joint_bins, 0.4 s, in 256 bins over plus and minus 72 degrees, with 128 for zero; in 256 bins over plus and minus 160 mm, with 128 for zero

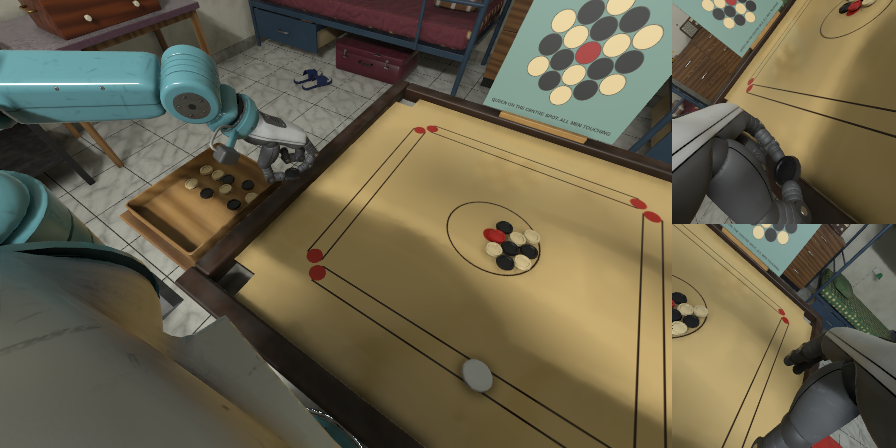R joints 86 50 -46 132 -122 106 -117, 527 -211 869, 0 0 -100, 100 0 0, 96, tips 15 -12 123, 21 106 124, 4 106 125. L joints 105 102 -93 135 71 -49 24, 452 370 769, 0 0 -100, -96 27 0, 14, tips 17 -26 106, 18 -66 108, 6 -44 65. Torso joints 102. Camera 224 49 1140, 44 40 -81, 67 -74 0

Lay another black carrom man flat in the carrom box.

128 128 128 128 128 128 128 255 128 128 128 128 128 128 128 128 128 130 164 118 136 128 135 118 27 128 128 128 128 128 128 128 128 128 129
